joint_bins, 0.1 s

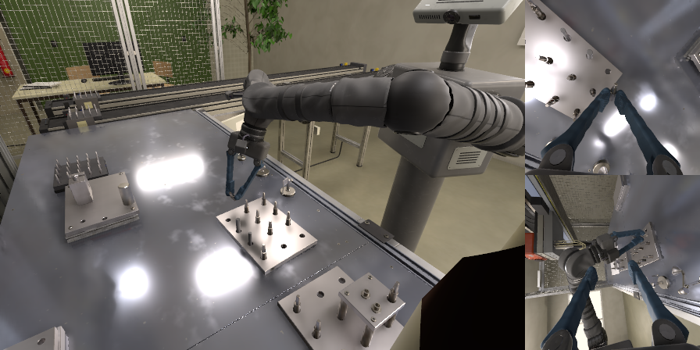R joints 53 35 -32 96 -91 74 18, 589 -50 215, 15 96 -22, 13 -24 -96, 63. L joints 108 21 -112 83 -116 87 94, 664 119 68, 32 12 -94, 82 -53 21, 10. Camera 677 728 484, -13 -85 -51, -99 15 0

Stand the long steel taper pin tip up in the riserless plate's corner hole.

128 128 128 128 128 128 128 129 131 126 122 131 123 126 125 0
